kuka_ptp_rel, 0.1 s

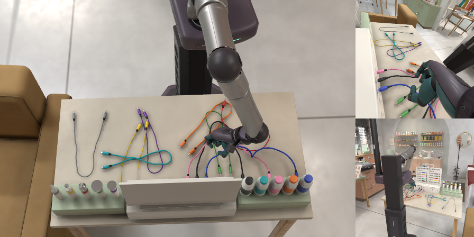R joints 7 74 21 91 120 -64 28, 454 -53 912, 22 -25 -94, -82 -56 -5, 13, tips 17 27 106, 17 67 108, 7 44 74, -10 40 66, -22 39 59. Torso joints 914. Base. Camera 1097 -319 2581, -44 8 -90, 22 98 -1

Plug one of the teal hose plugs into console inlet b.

PTP_REL {A1 3.45, A2 -0.06, A3 -0.99, A4 0.10, A5 0.63, A6 1.10, A7 0.02}
GRIP(13.2)
